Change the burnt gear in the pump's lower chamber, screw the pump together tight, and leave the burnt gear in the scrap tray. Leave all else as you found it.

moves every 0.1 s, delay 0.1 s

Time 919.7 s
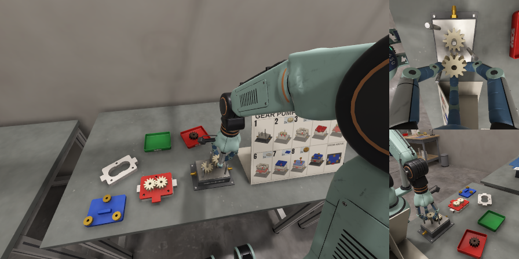C545 R526629342498600499537501593032t500469647i527515646m491505646e543515274

R500516500
R500514500
R500512500
R500511500
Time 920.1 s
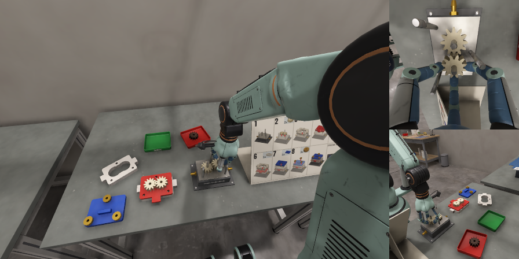C545 R526636342498600499537501593032t500469647i527515646m491505646e542517278

R500509500
hold
R500501500
hold
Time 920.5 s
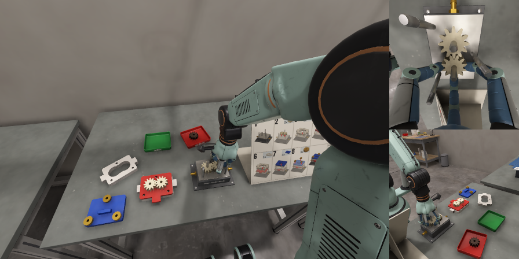C545 R526639342498600500537501593032t500469647i527515646m491505646e542518280

hold
Rt500493500i505503500m497502500
hold
Rt500493500m497502500
Rt500493500i505503500m497502500
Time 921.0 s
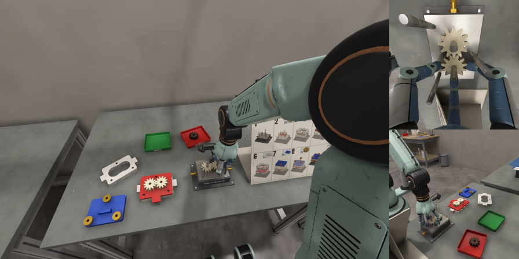C545 R526639342498600500537501593040t500464646i530517646m489506646e542518280

Rt500497500i505503500m497502500
Rm497502499
Rm496502500
Rm496502501
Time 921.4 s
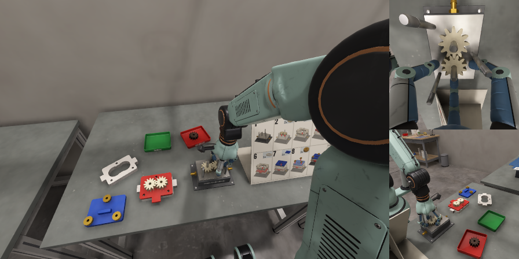C545 R526639342498600500537501593049t500459647i535520646m486508645e542518280

Rt500499500
Rm498501501
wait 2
R500492500t500493500i506503500m476514500
R500482500t500481500i516509500m466520500
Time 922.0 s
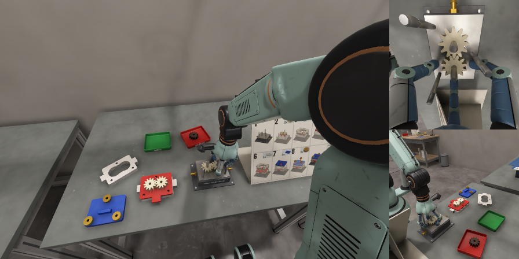C545 R526639342498600500537501593053t500459647i536521646m482510647e542518280

R500467500t500473500i524514500m461522499
R500457500i519511500m474515499
R498461500500498500500
R492470501500495500500
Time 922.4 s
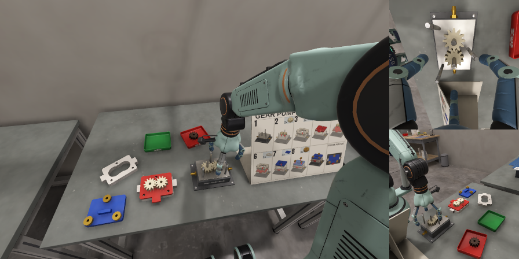C545 R526626342498600500537501593114t500434647i557532647m444532647e544515272

R479483502500485500500
R466494502500475500500
R455500503500468500500
R449501504500464500500
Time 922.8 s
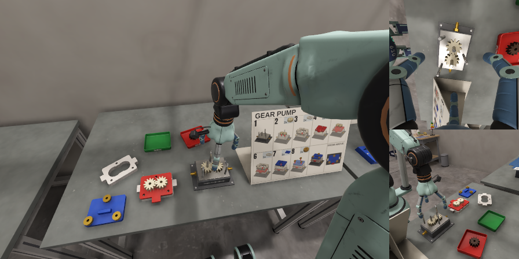C545 R517617343498600500515500599123t500431647i560534647m440535647e543514270

R446500504500461501500
R446500504501460501500
R447501503501461501500
R446501503500461501500
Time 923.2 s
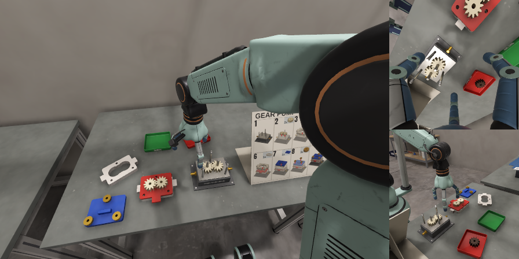C545 R494617344499600500459500591123t500430647i560534647m440535647e536518277

R447500504500462501500
R446500504501461501500
R446501503501461501500
R447501503500461501500
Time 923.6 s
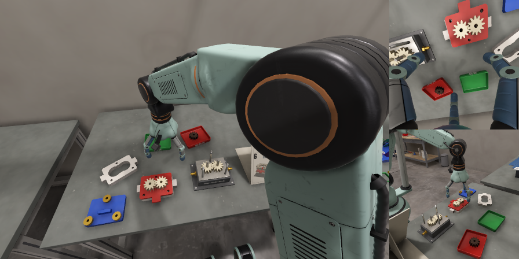C545 R470617345499600500414500551123t500430647i560534647m440535647e524524285

R447500504500461501500
R446500504500461501500
R447502504501462501500
R447505504501461501500
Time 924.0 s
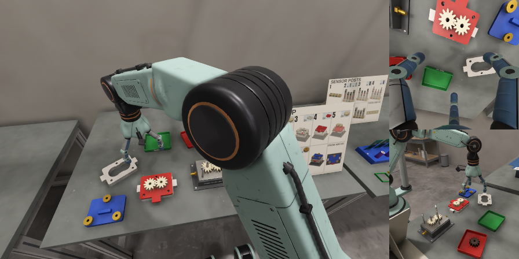C545 R447617346500600499400500494123t500430647i560534647m440535647e510534291

R451516503500464500500
R459528502500470500500
R473539502500481501500
R486544502501490501500
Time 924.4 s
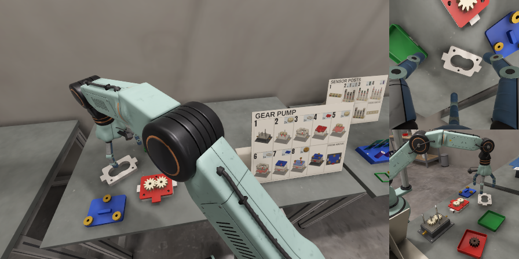C545 R425624347501600499418500443123t500430647i560534647m440535647e494552296

R496536501
R500523500
R501511500
hold
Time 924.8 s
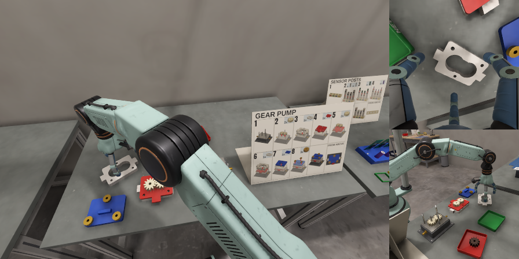C545 R421639347501600500423500436123t500430647i560534647m440535647e490559297

hold
hold
hold
R500506500
R500513500
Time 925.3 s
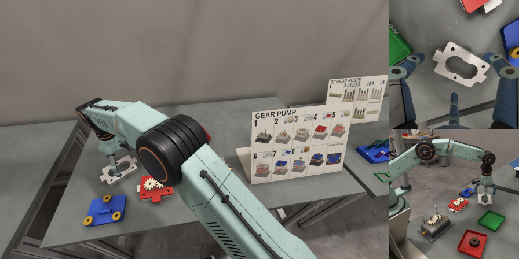C545 R422640348500600500423500436123t500430647i560534647m440535647e490558297

R500519501
R500522500
R500520500
R500514500
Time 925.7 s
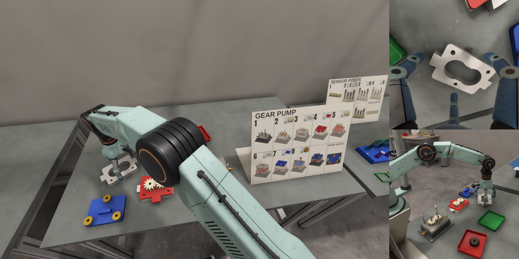C545 R421648348500600500423500436123t500430647i560534647m440535647e489561298

R500507500
hold
hold
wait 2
Rt500506500i496498500m504498500
